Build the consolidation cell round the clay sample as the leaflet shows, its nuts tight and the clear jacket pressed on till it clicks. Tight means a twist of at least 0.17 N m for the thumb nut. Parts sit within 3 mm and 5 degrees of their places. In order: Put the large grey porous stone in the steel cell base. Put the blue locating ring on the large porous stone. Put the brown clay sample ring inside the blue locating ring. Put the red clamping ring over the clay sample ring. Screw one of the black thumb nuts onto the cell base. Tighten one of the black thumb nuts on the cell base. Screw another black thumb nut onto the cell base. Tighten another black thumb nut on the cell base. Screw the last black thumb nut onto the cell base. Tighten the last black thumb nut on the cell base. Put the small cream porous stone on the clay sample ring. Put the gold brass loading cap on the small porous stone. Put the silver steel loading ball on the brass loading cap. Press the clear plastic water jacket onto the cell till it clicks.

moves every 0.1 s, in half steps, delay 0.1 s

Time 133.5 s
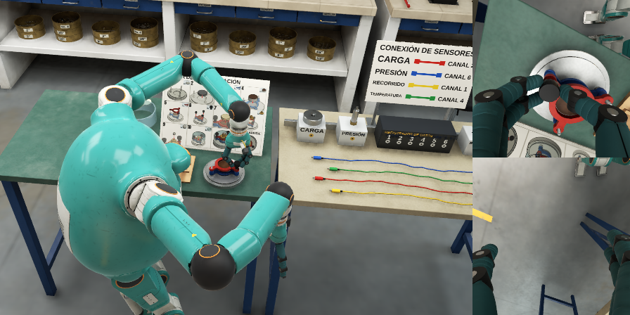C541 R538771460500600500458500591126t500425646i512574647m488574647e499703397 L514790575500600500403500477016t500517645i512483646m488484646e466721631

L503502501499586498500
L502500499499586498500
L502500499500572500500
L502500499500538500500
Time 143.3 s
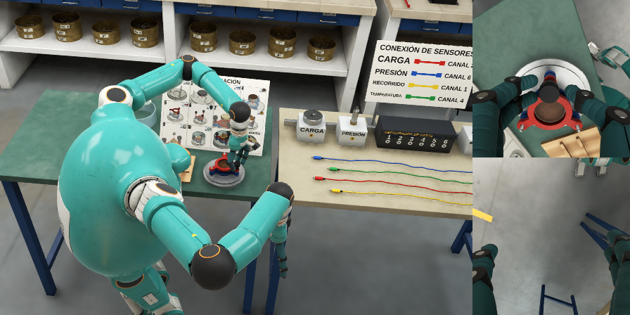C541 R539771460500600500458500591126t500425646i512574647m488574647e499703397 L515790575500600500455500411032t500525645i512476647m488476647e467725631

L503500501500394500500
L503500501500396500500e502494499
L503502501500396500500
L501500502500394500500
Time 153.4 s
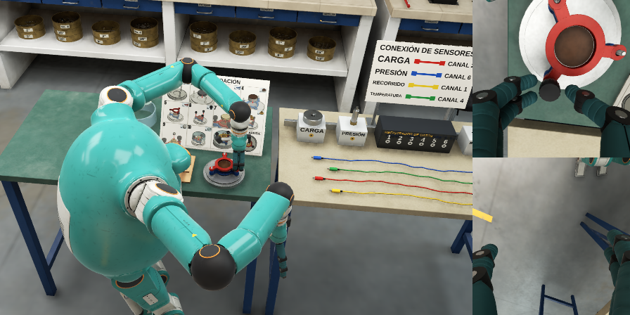C541 R539771460500600500458500591126t500425646i512574647m488574647e499703398 L515791576501600500488500599033t500526645i512476647m488476647e466729632

hold
L500500500498500501500
hold
L500500500500500500500
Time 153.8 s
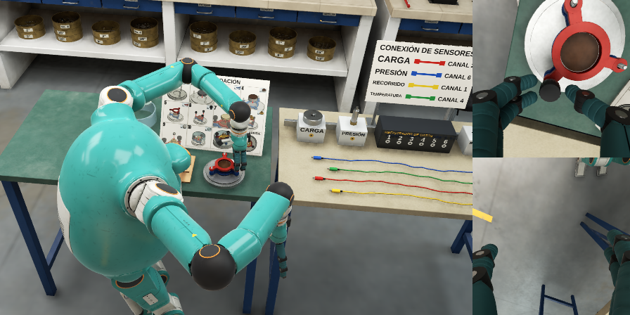C541 R539771460500600500458500591126t500425646i512574647m488574647e499703398 L515791576500600500478500598033t500526645i512476647m488476647e466729632

Lt500496500i500505500m500505500
Lt500495500i500506500
L501498502t500495500m500505500
Lt500495500i500506500m500506500
Lt500495500i500506500m500506500
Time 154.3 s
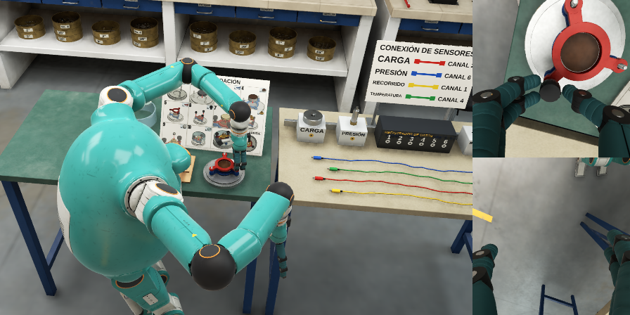C541 R539771460500600500458500591126t500425646i512574647m488574647e499703398 L515790576500600500478500598024t500521645i512480647m488480647e466729632

Lt500495500i500501500m500506500
Lt500499500m500506500
Lt500498499i500504498m500502499
Lt500495498i500507498m500503498
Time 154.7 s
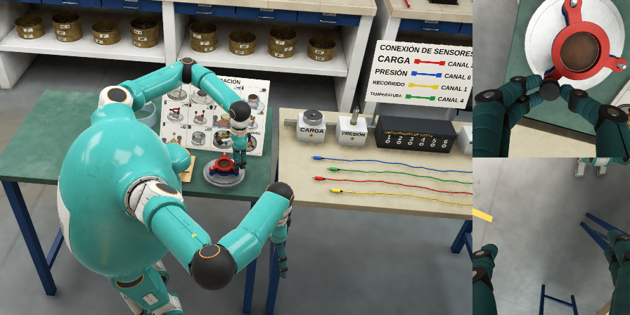C541 R539771460500600500458500591126t500425646i512574647m488574647e499703397 L515790576500600500478500598017t500518645i512482647m488485647e466729632

Lt500494498i500508498m500504498
L500500500
L500500500500506500500
L500500500500536500500
L501502502500570500500
L503502501500584500500
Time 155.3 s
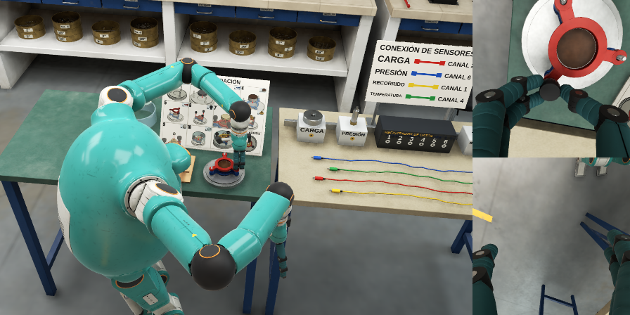C541 R539771460500600500458500591126t500425646i512574647m488574647e499703398 L515790576500600500497500600017t500518645i512483647m488485647e466729632

L503502501500586500500
L503502501500588500500t500494498
L503502501500588500500t500493497i500508497m500505498
L503502501502588499500i500509497
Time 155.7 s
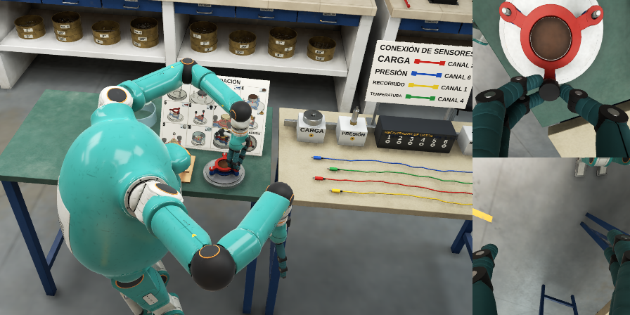C541 R538771460500600500458500591126t500425646i512574647m488574647e499703397 L516790576500600499558501581016t500517645i512482647m488485647e466729632

L503502501502588499500
L503502501500588500500m500506498
L503500501500586500500t500494498
L503500501500586500500
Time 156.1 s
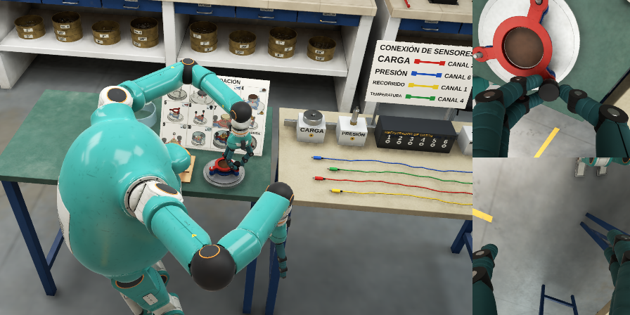C541 R538771460500600500458500591126t500425646i512574647m488574647e499703398 L516791575499600500596501528016t500516645i512482647m488485647e467729632

L503502501501588497500
L503502501501588497500
L503500501500588500500
L503500501500588500500
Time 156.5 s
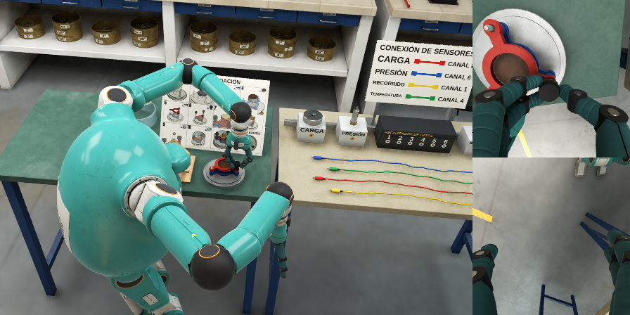C541 R538771460500600500458500591126t500425646i512574647m488574647e499703398 L515791575500600500593500464016t500517645i512482647m488485647e467729631

L503502501499588498500
L503502501499588498500
L503500501500586500500
L503500501502586499500
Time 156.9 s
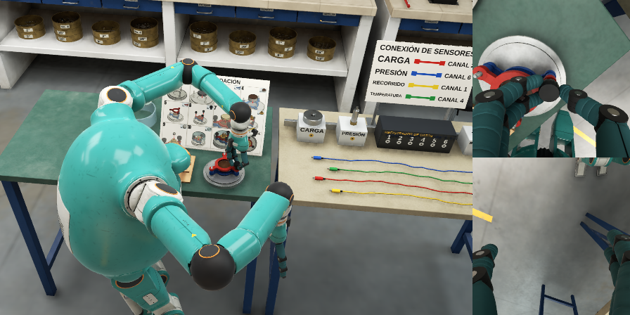C541 R538771460500600500458500591126t500425646i512574647m488574647e499703398 L515791575499600500551500414016t500517645i512482647m488485646e467729631

L504502499499588498500
L504502499499588498500
L504500499499588498500
L504500499499588498500
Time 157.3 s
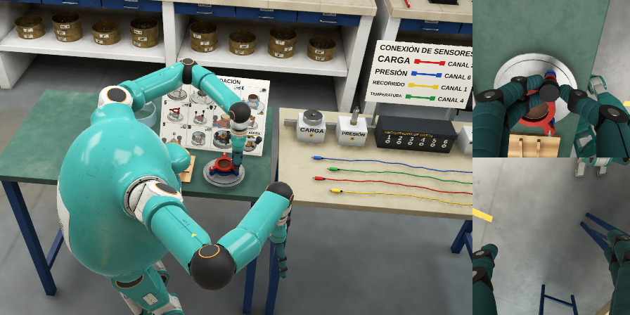C541 R538771460500600500458500591126t500425646i512574647m488574647e499703398 L515791575500600500488500401016t500517645i512483647m488485646e467729632

L504500499500588500500
L504500499500588500500
L503500498499588498500
L503500498499588498500
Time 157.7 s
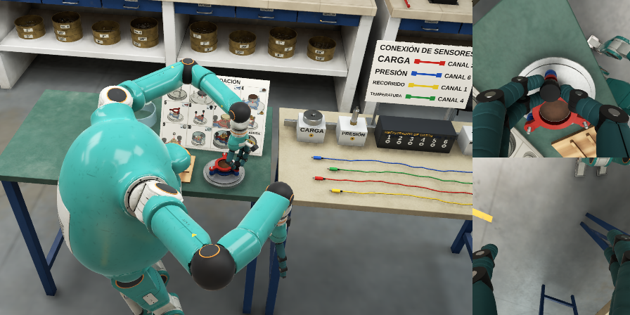C541 R538771460500600500458500591126t500425646i512574647m488574647e499703398 L514791575499600501430500429016t500518645i512484647m488486646e467729632

L503500498500588500500
L502502499500588500500
L502500499499588498500
L502500499498588501500
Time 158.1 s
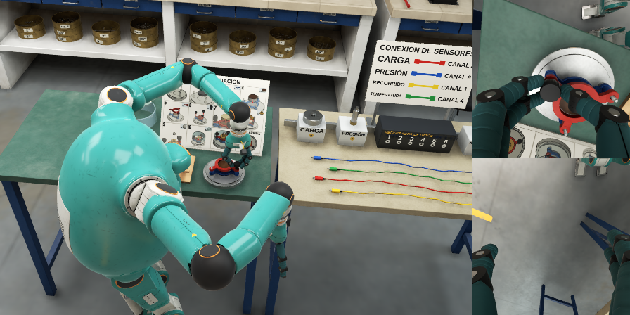C541 R538771460500600500458500591126t500425646i512574647m488574647e499703398 L515791576500600501401500487016t500518645i512484647m488486646e466729632

L502502499500588500500
L502502499500588500500
L502500499500570500500
L502500499500536500500
